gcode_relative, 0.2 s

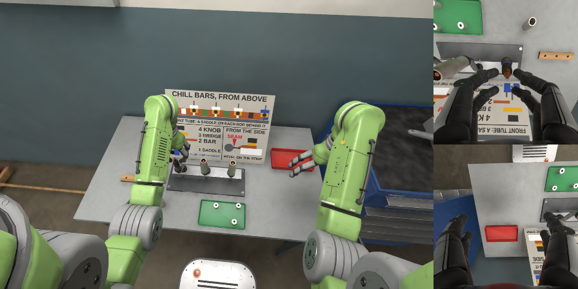R 439 -292 1042, 0 0 -100, 0 100 0, 126, tips 18 -74 147, 18 74 147, -18 74 147, -18 -74 147. L 493 197 982, 0 0 -100, -1 100 0, 24, tips 19 20 146, 18 -20 147, -18 -20 146, -18 19 146. Base. Head 5 55. Camera 105 6 1638, 57 5 -82, 9 -100 0

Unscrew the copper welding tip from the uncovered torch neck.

T2 G91 G1 X0.3 Y-2.9 Z0.6 A0.0 B0.1 C-8.4 S23.8
